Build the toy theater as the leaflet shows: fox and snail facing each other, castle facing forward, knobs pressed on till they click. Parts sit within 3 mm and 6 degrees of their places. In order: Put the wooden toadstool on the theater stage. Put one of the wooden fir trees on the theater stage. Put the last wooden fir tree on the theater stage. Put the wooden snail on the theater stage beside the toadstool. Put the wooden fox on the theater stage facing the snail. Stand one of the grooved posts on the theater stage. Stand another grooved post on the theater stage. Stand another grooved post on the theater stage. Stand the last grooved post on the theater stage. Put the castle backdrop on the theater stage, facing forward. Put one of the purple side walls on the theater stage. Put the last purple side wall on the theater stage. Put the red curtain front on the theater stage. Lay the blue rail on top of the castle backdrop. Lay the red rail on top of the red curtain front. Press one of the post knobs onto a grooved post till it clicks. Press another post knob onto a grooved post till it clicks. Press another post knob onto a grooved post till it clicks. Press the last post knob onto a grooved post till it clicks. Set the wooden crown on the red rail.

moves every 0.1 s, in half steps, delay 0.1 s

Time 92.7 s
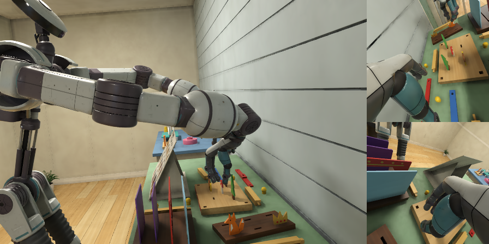C507 R526586508500600500437500577026t521535653i530581655m506581654e457506436 L544581621500600500453500589119t521514652i530370654m506370654e441478683

R510510406500532500500
R510510406500532500500
R510514408500530500500e463500451
R514516410500530500500
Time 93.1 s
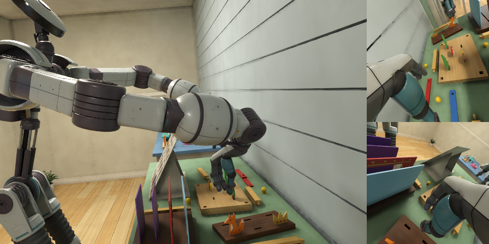C507 R528589489500600500455500590026t521535653i530581655m506581654e449506424 L544581621500600500453500589119t521514652i530370654m506370654e441478683

R514516414500528498500
R508540434500522500500e475512479
R505564456500514500500
R504572482
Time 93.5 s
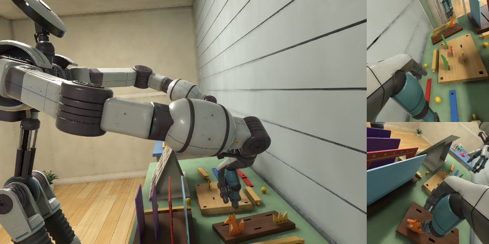C507 R530594473500600501472499596026t521535653i530581655m506581654e442507417 L544581621500600500453500589119t521514652i530370654m506370654e441478683

R502566494
R500556500e504520514
R496550500
R496540500
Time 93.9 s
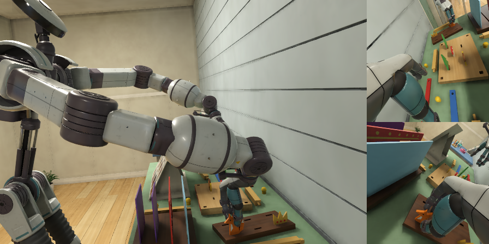C507 R531608472499600501473499596026t521535653i530581655m506581654e443513420 L544581621500600500453500589119t521514652i530370654m506370654e441478683

R498534498
R500528500
R498524502
hold
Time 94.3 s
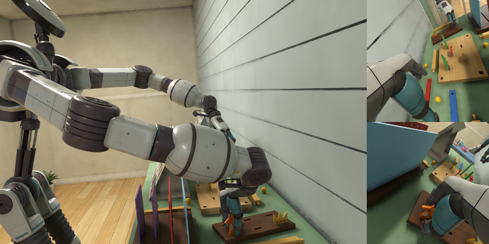C507 R530614472500600501473499596026t521535653i530581655m506581654e443517422 L544581621500600500453500589119t521514652i530370654m506370654e441478683

R500504500
hold
hold
hold
R500496500t500503500i500497500m500497500
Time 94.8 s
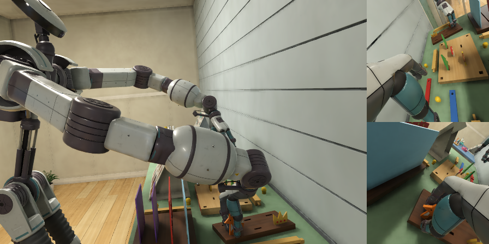C507 R530615472500600500473499596026t521535653i530581655m506581654e443518423 L544581621500600500453500589119t521514652i530370654m506370654e441478683

R498492500t500505500i500495500m500495500
R498492500i500495500m500495500
Rt500504500i500495500m500495500
Rt500504500i500495500m500495500
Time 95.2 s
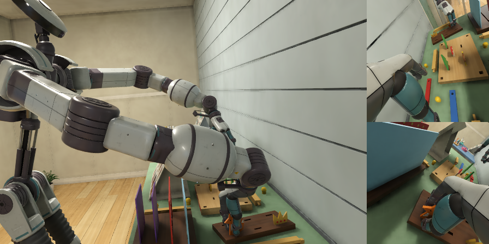C507 R530614472500600500473500596017t521539653i530576655m506576654e443517422 L544581621500600500453500589119t521514652i530370654m506370654e441478683

R500500500t500504500i500495500m500495500
Rt500504500i500495500m500495500
Rt500504500i500495500m500495500
Rt500504500i500494500m500495500
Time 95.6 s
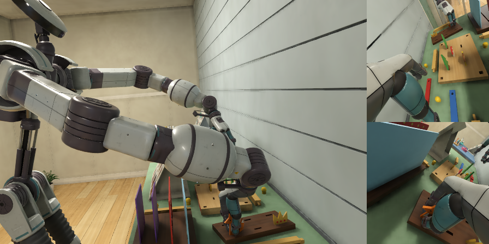C507 R530614472500600500473500596006t521544653i530570655m506570655e443517422 L544581621500600500453500589119t521514652i530370654m506370654e441478683

Rt499500500i500497500m500498500
Rt500504498i500497498m500499499
Rt501509497i499495497m500498498
Rt502513496i499494497
